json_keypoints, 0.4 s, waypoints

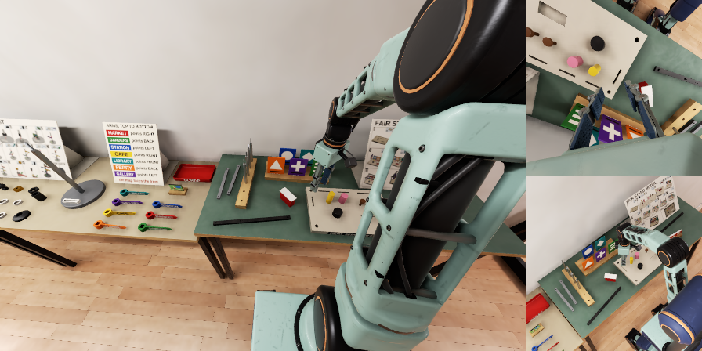R 454 -45 128, 1 0 -100, -67 75 -1, 48. Base. Camera 1 140 618, 70 4 -72, 6 -100 0
{"arm": {"points": [453.0, -44.4, 247.9, 476.4, -69.9, 128.1, 431.2, -19.4, 127.7]}, "base": [0.0, 0.0, 0.000]}

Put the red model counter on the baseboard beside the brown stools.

{"arm": {"points": [455.4, 68.4, 206.4, 477.2, 43.0, 86.3, 433.4, 94.7, 86.5]}}
